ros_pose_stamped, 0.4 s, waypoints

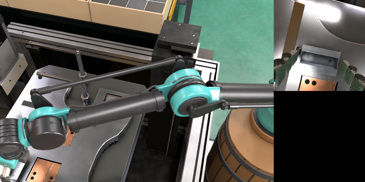R 1074 415 58, 27 0 -96, 2 -100 0, 92. Camera 582 677 990, 16 -58 -80, -96 -26 0
pose: {position: {x: 1.0745, y: 0.4150, z: 0.0581}, orientation: {x: -0.991, y: -0.008, z: -0.137, w: 0.001}}
gripper: {position: 0.0917}

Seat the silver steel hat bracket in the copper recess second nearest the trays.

pose: {position: {x: 1.0745, y: 0.4148, z: 0.0575}, orientation: {x: -0.991, y: -0.007, z: -0.137, w: 0.000}}
gripper: {position: 0.0707}
